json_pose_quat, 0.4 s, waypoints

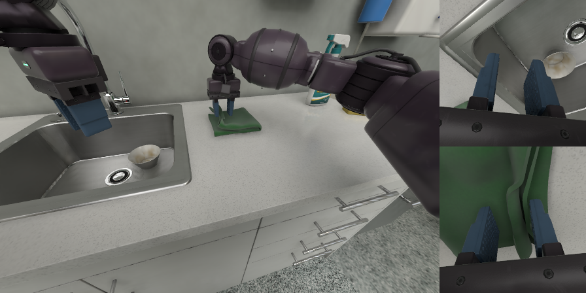R 812 -154 964, 0 0 -100, 3 100 0, 36. L 623 131 1048, 0 0 -100, 70 71 0, 30. Camera 354 -22 1158, 79 -21 -58, -25 -97 0
{"right": {"position": [0.812, -0.154, 0.964], "rotation": [0.002, -0.017, -1.000, 0.000], "gripper": 0.036}, "left": {"position": [0.623, 0.131, 1.048], "rotation": [0.001, -0.379, -0.926, 0.000], "gripper": 0.030}}

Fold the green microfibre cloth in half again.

{"right": {"position": [0.769, -0.138, 0.970]}}
